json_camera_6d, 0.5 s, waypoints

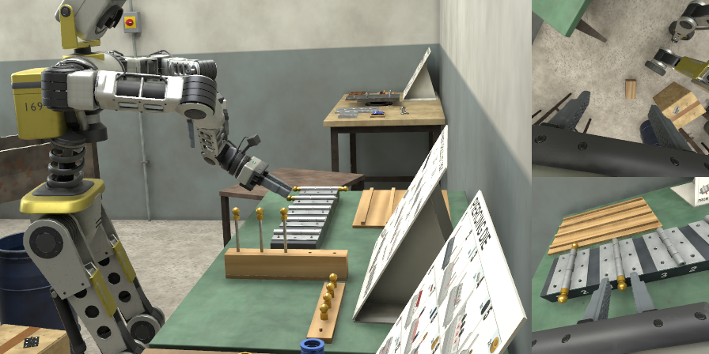R 51 36 1899, 87 49 -6, -20 23 -95, 30. L -166 -104 2157, 5 98 21, -96 10 -25, 88. Base. Camera 511, -5 -97 -22
{"right": {"position": [0.051, 0.036, 1.899], "rotation": [0.457, -0.839, -0.297, -0.197, 0.230, -0.953], "gripper": 0.030}, "left": {"position": [-0.166, -0.104, 2.157], "rotation": [0.262, 0.196, -0.945, -0.964, 0.101, -0.246], "gripper": 0.088}, "base": [0.000, 0.000, 0.000]}

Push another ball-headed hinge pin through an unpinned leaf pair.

{"right": {"position": [0.035, 0.014, 1.834], "rotation": [0.470, -0.701, -0.537, -0.373, 0.394, -0.840], "gripper": 0.030}, "left": {"position": [-0.167, -0.104, 2.157], "rotation": [0.264, 0.198, -0.944, -0.963, 0.104, -0.248], "gripper": 0.098}, "base": [0.000, 0.000, -0.001]}
